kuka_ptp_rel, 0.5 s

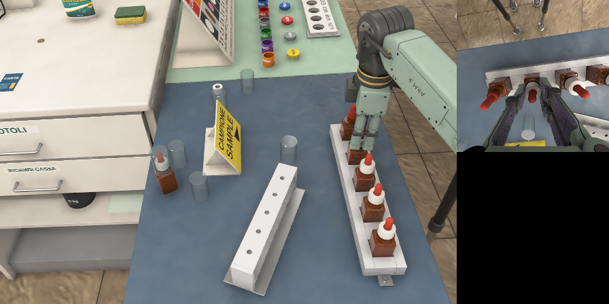R joints -79 103 55 143 54 98 118, 464 5 95, 1 -1 -100, 16 99 -1, 25. Torso joints 621. Base. Camera 697 639 715, 5 -70 -71, -100 1 -8

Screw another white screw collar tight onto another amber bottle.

PTP_REL {A1 0.96, A2 -0.33, A3 -0.68, A4 -0.56, A5 -0.22, A6 1.31, A7 5.71}
GRIP(16.8)
SET_torso({t1 -4.4})
